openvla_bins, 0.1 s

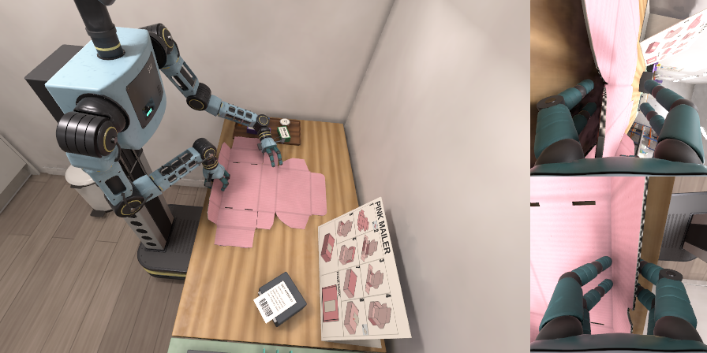R -196 38 1098, 11 62 78, -99 1 13, 19, tips 19 -16 131, 19 19 131, -19 18 131, -19 -16 131. L 44 -48 1178, 29 94 -19, 20 -25 -95, 65, tips 19 41 131, 19 -40 131, -19 -41 131, -19 40 131. Base. Camera 950, 6 -61 -79

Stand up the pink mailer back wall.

128 128 128 128 128 128 147 128 128 128 128 127 128 128 128 128 128 132 130 128 128 128 128 128 128 148 128 128 128 128 128 128 128 128 128 128 128 128 128 128 128
